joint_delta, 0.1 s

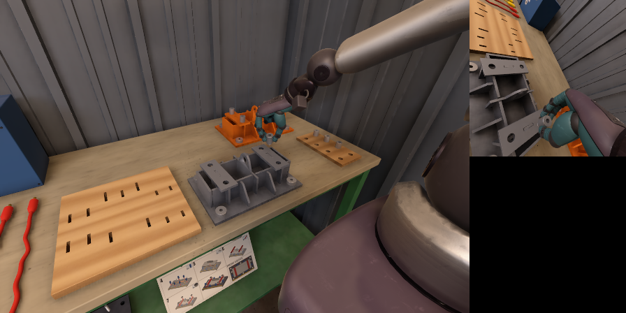R joints 77 56 69 118 -72 21 -5, 496 -97 124, 9 -13 -99, 82 57 0, 13, tips 15 29 124, 24 57 126, 6 58 125, -10 43 56, -22 42 51. Torso joints 771. Base. Camera 60 273 434, 71 -42 -56, -50 -87 1

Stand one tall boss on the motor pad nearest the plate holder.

R397435474513467464603487t502515496i498491497m500494498r500500500l500500500 B500500500
